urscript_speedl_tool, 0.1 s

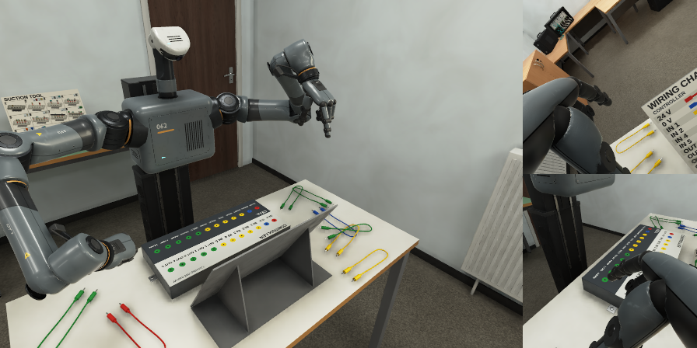R -378 575 617, -46 82 35, 60 0 80, 69, tips 17 -12 122, 29 104 124, 6 44 75, -13 40 67. L 168 308 897, 0 100 0, -63 0 77, 71, tips 17 13 122, 29 -105 124, 6 -44 75, -13 -40 67. Base. Camera 763, 1 46 89, 100 -2 0

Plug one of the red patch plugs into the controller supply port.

speedl(in_tool([-0.119, -0.005, 0.077, 0.00, 0.00, 0.00]), a=5) # right
rq_move(105) # right
set_thumb([0.001, 0.042, -0.006]) # right
set_index([-0.001, -0.022, -0.007]) # right
set_middle([0.000, 0.000, 0.000]) # right
set_ring([0.000, 0.000, 0.000]) # right
speedl(in_tool([0.000, 0.000, 0.000, 0.00, 0.00, 0.00]), a=5) # left
rq_move(67) # left
set_thumb([0.000, 0.000, 0.000]) # left
set_index([0.000, 0.000, 0.000]) # left
set_middle([0.000, 0.000, 0.000]) # left
set_ring([0.000, 0.000, 0.000]) # left
set_base([0.000, 0.000, 0.00])
